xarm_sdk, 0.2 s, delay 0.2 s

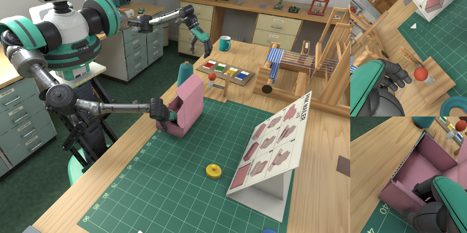R 543 8 909, -1 0 -100, -11 99 0, 3, tips 15 50 122, 21 68 125, 4 68 125, -12 67 121, -28 88 110. L 468 444 1089, -1 -1 -100, -100 3 1, 62, tips 15 -8 124, 21 -85 126, 4 -85 125, -13 -86 121, -27 -87 109. Base. Camera 965 -623 1615, -39 66 -64, 85 53 3
right.set_servo_cartesian([542.9, 7.9, 909.5, 179.8, -0.3, -173.7])
right.set_gripper_position(28)
right.move_thumb(15.1, 49.6, 122.4)
right.move_index(21.1, 67.9, 125.0)
right.move_middle(3.8, 67.6, 124.9)
right.move_ring(-12.4, 66.5, 120.7)
right.move_little(-27.7, 88.4, 109.5)
left.set_servo_cartesian([467.9, 443.7, 1088.8, 179.7, -0.4, -91.5])
left.set_gripper_position(548)
left.move_thumb(15.1, -8.2, 124.1)
left.move_index(20.8, -84.8, 125.6)
left.move_middle(3.6, -85.5, 125.2)
left.move_ring(-12.5, -85.5, 121.4)
left.move_little(-27.1, -87.3, 108.8)
base.move(0.0, 0.0, 0.0)

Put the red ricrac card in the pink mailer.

right.set_servo_cartesian([544.2, -16.8, 910.1, 179.9, -0.3, -173.7])
right.set_gripper_position(0)
right.move_thumb(20.6, 84.6, 98.4)
right.move_index(20.2, 44.9, 117.2)
right.move_middle(4.3, 60.3, 123.1)
right.move_ring(-11.9, 60.0, 118.6)
right.move_little(-27.6, 88.3, 109.6)
left.set_servo_cartesian([467.2, 443.7, 1089.2, 179.7, -0.4, -91.5])
left.set_gripper_position(550)
left.move_thumb(15.2, -8.1, 124.5)
left.move_index(20.8, -84.9, 125.6)
left.move_middle(3.7, -86.0, 125.3)
left.move_ring(-12.5, -85.7, 121.4)
left.move_little(-27.1, -87.5, 108.8)
base.move(-1.4, 21.0, 0.0)
